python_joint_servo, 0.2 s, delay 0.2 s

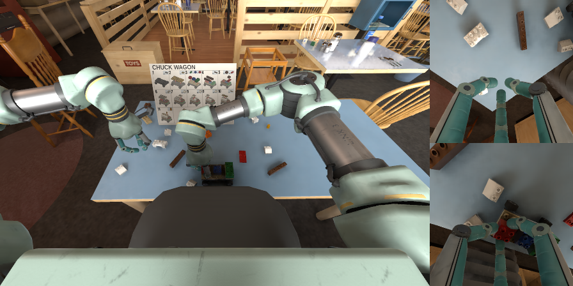R joints 91 3 -105 106 -119 95 -14, 372 46 778, -3 -7 -100, -3 -100 7, 23, tips 0 -14 142, 20 8 145, -21 10 145. L joints 98 58 -98 120 -120 105 -74, 420 280 861, 0 0 -100, -23 -97 0, 16, tips 0 16 146, 14 -8 146, -13 -8 147. Torso joints 261. Base. Head 0 52. Camera 100 2 1290, 62 0 -79, 0 -100 0
right.servo_j([1.594, 0.052, -1.829, 1.850, -2.078, 1.653, -0.250])
right.gripper.move(0.023)
right.move_thumb(0.000, -0.014, 0.142)
right.move_index(0.020, 0.008, 0.145)
right.move_middle(-0.021, 0.010, 0.145)
left.servo_j([1.712, 1.006, -1.709, 2.094, -2.096, 1.836, -1.300])
left.gripper.move(0.016)
left.move_thumb(0.000, 0.016, 0.146)
left.move_index(0.014, -0.008, 0.146)
left.move_middle(-0.013, -0.008, 0.147)
torso.move(0.261)
base.move(0.000, 0.000, 0.000)
head.move(-0.001, 0.901)

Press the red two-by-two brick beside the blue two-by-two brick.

right.servo_j([1.578, 0.051, -1.841, 1.843, -2.090, 1.642, -0.246])
right.gripper.move(0.008)
right.move_thumb(0.000, -0.007, 0.139)
right.move_index(-0.003, 0.002, 0.134)
right.move_middle(0.001, 0.002, 0.134)
left.servo_j([1.711, 1.005, -1.709, 2.092, -2.095, 1.836, -1.301])
head.move(0.002, 0.900)
